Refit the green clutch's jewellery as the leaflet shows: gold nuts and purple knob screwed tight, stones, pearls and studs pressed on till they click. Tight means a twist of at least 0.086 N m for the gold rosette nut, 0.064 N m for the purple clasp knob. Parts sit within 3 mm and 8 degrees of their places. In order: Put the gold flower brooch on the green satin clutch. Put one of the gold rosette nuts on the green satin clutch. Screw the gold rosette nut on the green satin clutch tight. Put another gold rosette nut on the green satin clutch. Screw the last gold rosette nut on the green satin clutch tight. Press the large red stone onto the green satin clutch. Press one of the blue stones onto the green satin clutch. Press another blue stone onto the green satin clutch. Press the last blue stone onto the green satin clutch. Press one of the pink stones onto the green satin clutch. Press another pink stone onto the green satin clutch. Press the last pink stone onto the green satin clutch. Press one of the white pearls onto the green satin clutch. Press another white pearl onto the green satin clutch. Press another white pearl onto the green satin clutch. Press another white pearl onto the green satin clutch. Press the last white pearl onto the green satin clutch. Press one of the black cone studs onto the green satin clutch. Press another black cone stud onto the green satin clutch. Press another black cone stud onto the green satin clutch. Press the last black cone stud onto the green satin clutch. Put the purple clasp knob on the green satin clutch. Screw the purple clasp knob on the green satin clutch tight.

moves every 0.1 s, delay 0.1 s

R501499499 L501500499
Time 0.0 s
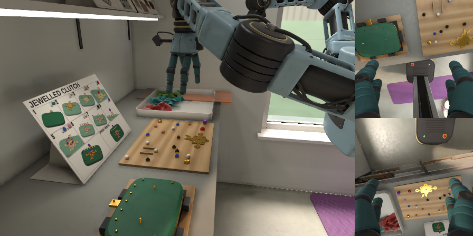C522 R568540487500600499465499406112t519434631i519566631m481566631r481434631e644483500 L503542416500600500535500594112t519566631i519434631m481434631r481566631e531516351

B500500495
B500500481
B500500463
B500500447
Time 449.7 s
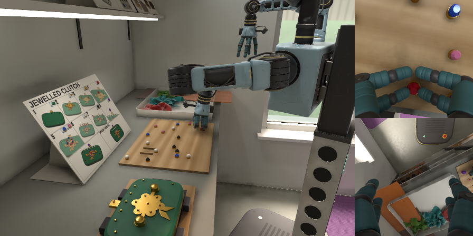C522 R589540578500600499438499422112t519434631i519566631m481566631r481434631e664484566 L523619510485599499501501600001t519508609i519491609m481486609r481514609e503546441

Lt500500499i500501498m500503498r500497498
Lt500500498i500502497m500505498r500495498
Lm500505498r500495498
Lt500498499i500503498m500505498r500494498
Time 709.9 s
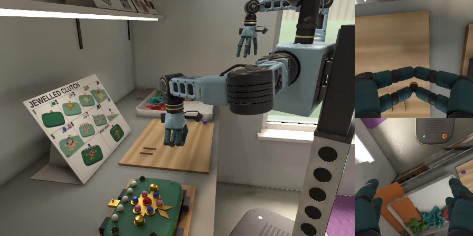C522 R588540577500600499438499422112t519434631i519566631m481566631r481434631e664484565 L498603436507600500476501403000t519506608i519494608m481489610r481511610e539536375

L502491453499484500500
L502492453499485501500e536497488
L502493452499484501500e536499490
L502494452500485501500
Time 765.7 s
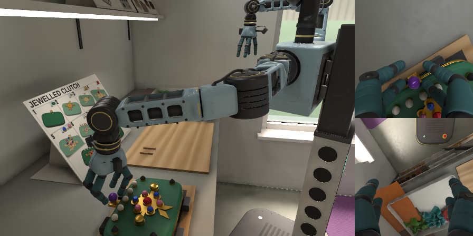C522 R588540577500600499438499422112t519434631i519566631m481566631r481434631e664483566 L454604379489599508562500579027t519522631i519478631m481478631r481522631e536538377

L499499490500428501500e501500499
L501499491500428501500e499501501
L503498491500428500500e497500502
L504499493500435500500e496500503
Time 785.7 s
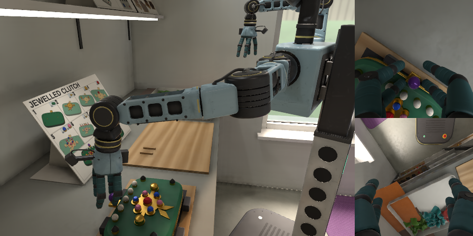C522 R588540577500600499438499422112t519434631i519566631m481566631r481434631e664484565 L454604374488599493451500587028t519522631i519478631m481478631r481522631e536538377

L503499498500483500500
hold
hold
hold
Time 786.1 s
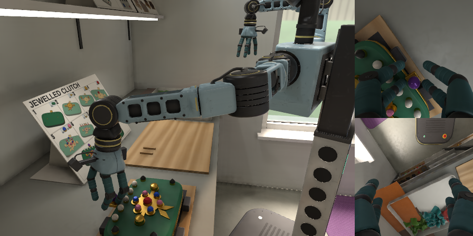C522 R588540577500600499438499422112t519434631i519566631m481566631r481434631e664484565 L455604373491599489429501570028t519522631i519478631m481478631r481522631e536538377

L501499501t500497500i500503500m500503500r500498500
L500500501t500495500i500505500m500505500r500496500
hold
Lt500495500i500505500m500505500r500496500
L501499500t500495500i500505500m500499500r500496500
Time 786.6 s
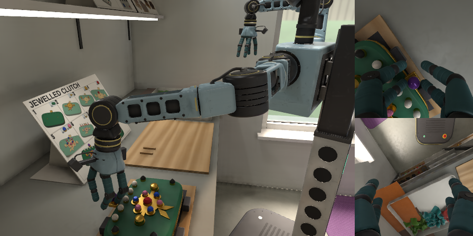C522 R588540577500600499438499422112t519434631i519566631m481566631r481434631e664484565 L455605373491599489429501570021t519518631i519481631m481481631r481519631e536538377

Lt500495500i500505500m500499500
Lt500495500i500505500r500501500
L502499500500501501500t500495500i500505500
L501499501500507501500t500495500i500505500m500501500
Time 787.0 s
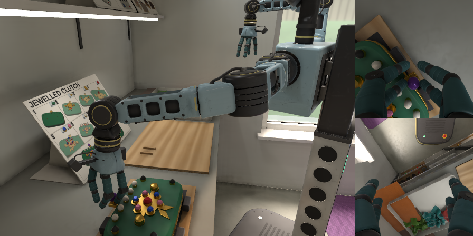C522 R588540577500600499438499422112t519434631i519566631m481566631r481434631e664484565 L455605373491599489429501570009t519512631i519487631m481480631r481518631e535538377

L500499502500516500500t500495500i500505500
L499499504500528500500t500495500i500505500
L498499505500538500500i500505500
L498499506500545500500t500498499i500504498m500506498r500495499
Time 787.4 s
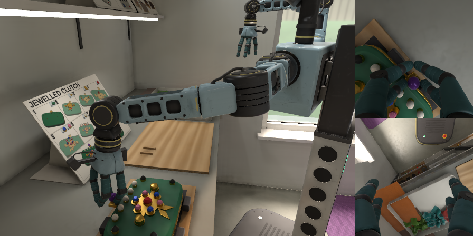C522 R588540577500600499438499422112t519434631i519566631m481566631r481434631e664484565 L454605374489599491440501580000t519507631i519492631m481481631r481519631e536538377

L499499506500548500500t500494497i500509495m500512496r500489497
Re500499500 L500499506500549500500t500491495i500515492m500517494r500484495e503503498
L501499507500549501500t500491495i500515492m500517494r500485494e502504499
L502499507500549501500t500491495e502504499
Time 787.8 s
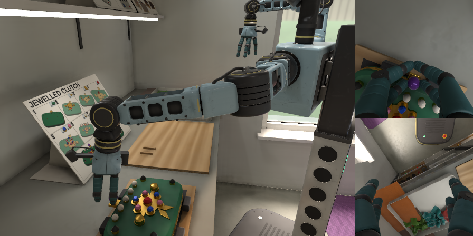C522 R588540577500600499438499422112t519434631i519566631m481566631r481434631e664484565 L454605376486599497487501599000t519505631i519494630m481483631r481516630e537538377

L503499507500549500500
L504498507500549500500
L505499506500549500500
L506499506501548500500
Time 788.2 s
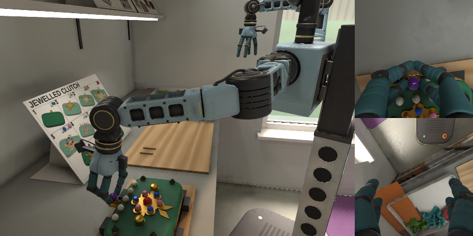C522 R588540577500600499438499422112t519434631i519566631m481566631r481434631e664483565 L454605378487599505541501591000t519505630i519494630m481483631r481516630e537538376

L506499505501547500500
L506499504500541500500
L505499503500533500500
L504499502500520500500
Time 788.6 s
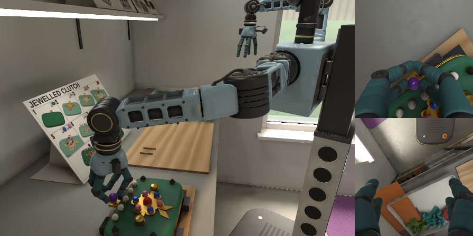C522 R588540577500600499438499422112t519434631i519566631m481566631r481434631e664484565 L455605380491599511581501559000t519505630i519494630m481483631r481516630e536538377

L503499501500510500500
hold
hold
hold
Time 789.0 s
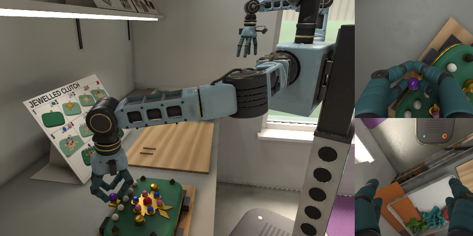C522 R588540577500600499438499422112t519434631i519566631m481566631r481434631e664484565 L456605380493599513590501543000t519505630i519494630m481483631r481516630e535538377

Lt500492496i500514493m500516494
Lt500498498i500507496m500511496r500491497
Lt500509500i500494499m500502498r500499499
Lt500516501i500485501m500496500r500505501
Li500484501m500495500r500506501
Lt500509501r500506501
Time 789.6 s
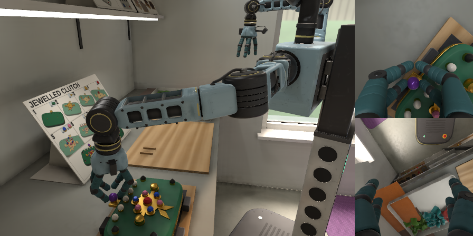C522 R588540577500600499438499422112t519434631i519566631m481566631r481434631e664484565 L456605380493599513590501543007t519513630i519490630m481481631r481517630e535538377

hold
hold
L501499500500498500500
L500499500500490500500r500505501
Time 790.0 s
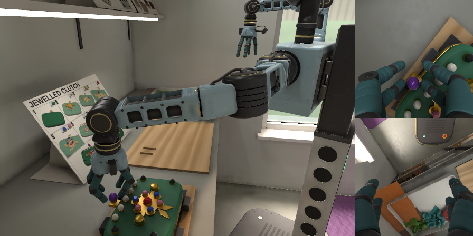C522 R588540577500600499438499422112t519434631i519566631m481566631r481434631e664484565 L456605380493599513590501543027t519522631i519478631m481477631r481520631e535538377

L499498499500477500500
Re500499500 L497498497500460500500m500501500r500505501e504502498
L496499494500446500500e505502497
L495499493500437501500e504502498
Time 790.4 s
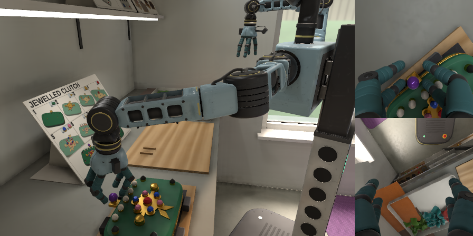C522 R588540577500600499438499422112t519434631i519566631m481566631r481434631e664483565 L455604380490599510575500567028t519522631i519478631m481478631r481523631e536538377

L496500492500433501500r500499500e503500498
L498499492500432501500
L500499492500432500500r500498499
L502499491500432500500
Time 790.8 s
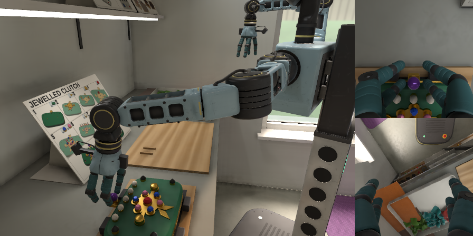C522 R588540577500600499438499422112t519434631i519566631m481566631r481434631e664483565 L454605377486599501510501599028t519522631i519478631m481478631r481524631e537539376

L503499492500433500500r500499500
L504499493500442501500
L504499495499454500500
L503499497499471500500
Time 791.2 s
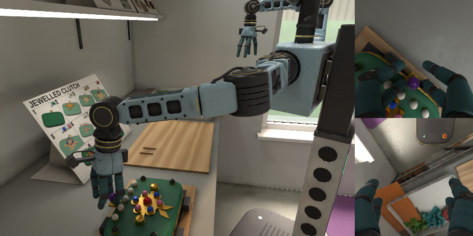C522 R588540577500600499438499422112t519434631i519566631m481566631r481434631e664483565 L454605374489599492443500582028t519522631i519478631m481478631r481523631e536537377

hold
Lm500499500
hold
hold
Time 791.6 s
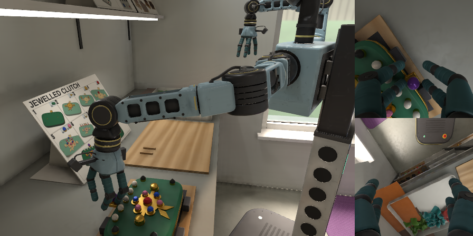C522 R588540577500600499438499422112t519434631i519566631m481566631r481434631e664483565 L455605373491599489428501570028t519522631i519478631m481478631r481523631e535537377

Lt500495500i500504501m500504501r500494500
L501499500
Lt500495500i500504500m500504500r500494500
Lt500495500i500506500m500506500r500494500
Lt500495500i500506500m500502500r500499500
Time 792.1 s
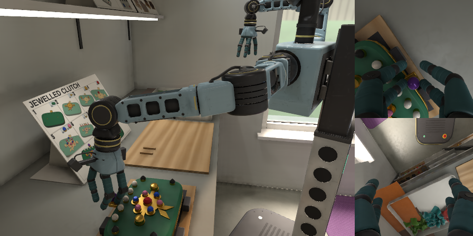C522 R588540577500600499438499422112t519434631i519566631m481566631r481434631e664483565 L455605373491599489429501570019t519517631i519481631m481481632r481518632e535537378

Lt500495500i500505500
Lt500495500i500506500m500501499r500500499
Lt500495500i500506500
Lt500495500i500506500
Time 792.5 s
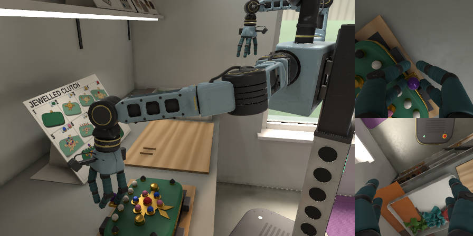C522 R588540577500600499438499422112t519434631i519566631m481566631r481434631e664483565 L455605373491599489429501570006t519510631i519488631m481481632r481518632e535537377

Lt500495500i500506500
Lt500499499i500502499m500503499r500498499
Lt500497498i500506497m500508498r500493498
Lt500494496i500511494m500514495r500487495
Lt500491495i500515492m500518493r500483493
hold
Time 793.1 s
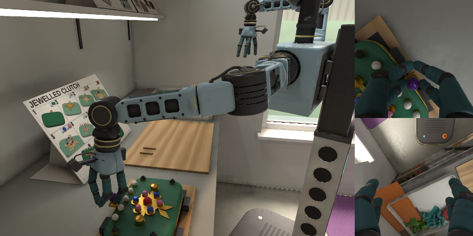C522 R588540577500600499438499422112t519434631i519566631m481566631r481434631e664483565 L455605373491599489429501570000t519505630i519494630m481482631r481516630e535537377

Lr500484494
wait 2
L501498500500501501500
Re500499500 L501498501500508501500e502504499
L500498502500516500500
L499498503500528500500
L499498505500538500500
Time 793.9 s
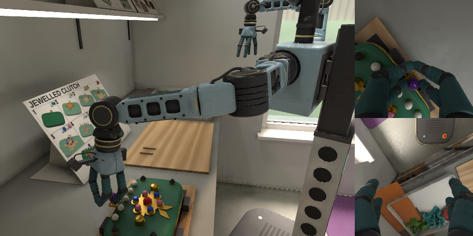C522 R588540577500600499438499422112t519434631i519566631m481566631r481434631e664483565 L454605374490599490433501575000t519505630i519494630m481482631r481516631e536538377

L499498506500545500500
L500498506500548500500
L501498507501549500500
L502498507501549500500
